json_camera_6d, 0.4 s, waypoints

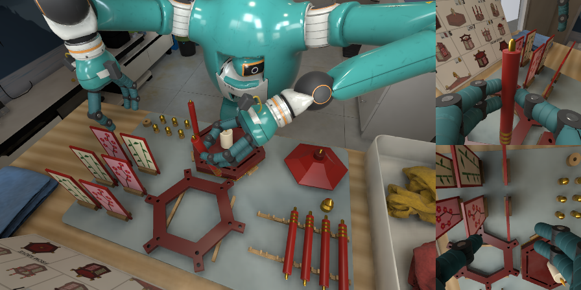R -226 -72 518, 6 66 74, 32 -72 61, 60, tips 0 -39 145, 12 38 147, -12 38 147. L -20 14 461, -85 49 20, -27 -73 63, 11, tips 0 15 145, 12 -14 146, -12 -14 146. Base. Camera 1340, -7 -67 -74
{"right": {"position": [-0.226, -0.072, 0.518], "rotation": [-0.944, -0.202, 0.262, 0.325, -0.720, 0.614], "gripper": 0.060, "thumb": [0.000, -0.039, 0.145], "index": [0.012, 0.038, 0.147], "middle": [-0.012, 0.038, 0.147]}, "left": {"position": [-0.020, 0.014, 0.461], "rotation": [-0.449, -0.481, -0.753, -0.272, -0.729, 0.628], "gripper": 0.011, "thumb": [0.000, 0.015, 0.145], "index": [0.012, -0.014, 0.146], "middle": [-0.012, -0.014, 0.146]}, "base": [0.000, 0.000, 0.000]}

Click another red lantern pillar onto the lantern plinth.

{"right": {"position": [-0.227, -0.073, 0.518], "rotation": [-0.943, -0.202, 0.263, 0.325, -0.719, 0.615], "gripper": 0.060, "thumb": [0.000, -0.039, 0.145], "index": [0.012, 0.038, 0.147], "middle": [-0.012, 0.038, 0.147]}, "left": {"position": [-0.040, -0.017, 0.480], "rotation": [-0.335, -0.607, -0.721, -0.034, -0.757, 0.653], "gripper": 0.000, "thumb": [0.000, -0.010, 0.132], "index": [0.012, 0.007, 0.137], "middle": [-0.012, 0.006, 0.137]}, "base": [0.000, 0.000, 0.000]}
